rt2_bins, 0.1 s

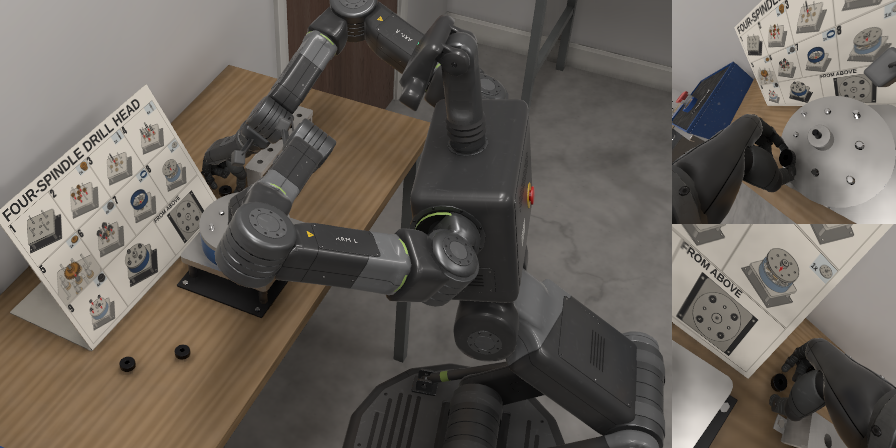R 543 -115 21, 0 1 -100, 99 -17 0, 24, tips 15 20 124, 15 74 125, 6 43 74, -10 40 66, -21 39 59. L 406 119 132, 0 0 -100, -86 -50 0, 12, tips 15 -28 124, 15 -65 125, 7 -45 63, -10 -43 56, -22 -42 50. Camera -45 1357 1391, 17 -71 -68, -97 -23 0

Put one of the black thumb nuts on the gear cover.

0 128 128 128 128 128 128 195 128 129 128 128 127 128 128 128 128 128 128 128 128 128 128 128 128 128 128 128 128 255 128 128 128 128 128 128 128 128 128 128 128 128 128 128 128
